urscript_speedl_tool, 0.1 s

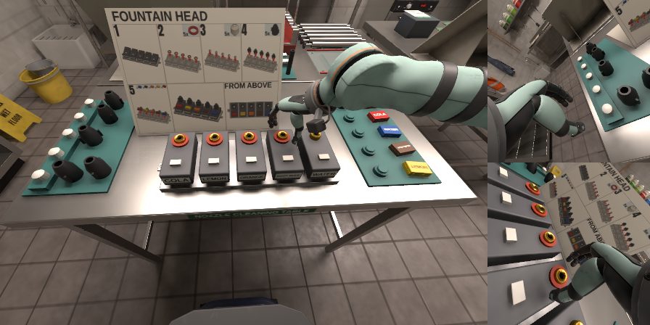R 103 321 331, 0 100 0, -63 0 77, 59, tips 12 3 104, 18 76 105, 3 75 105. L -499 262 209, 0 100 0, 32 0 -95, 42, tips 12 -12 104, 18 -67 105, 4 -67 105. Base. Head -3 37. Camera 404, 1 81 59, 100 -2 0

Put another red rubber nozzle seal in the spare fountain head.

speedl(in_tool([-0.002, -0.007, -0.005, 0.00, 0.00, 0.00]), a=5) # right
rq_move(66) # right
set_thumb([0.000, 0.000, 0.000]) # right
set_index([0.000, 0.000, 0.000]) # right
set_middle([0.000, 0.000, 0.000]) # right
speedl(in_tool([0.000, 0.000, 0.000, 0.00, 0.00, 0.00]), a=5) # left
rq_move(121) # left
set_thumb([0.000, 0.000, 0.000]) # left
set_index([0.000, 0.000, 0.000]) # left
set_middle([0.000, 0.000, 0.000]) # left
set_base([0.000, 0.000, 0.00])
set_head([0.00, 0.00])
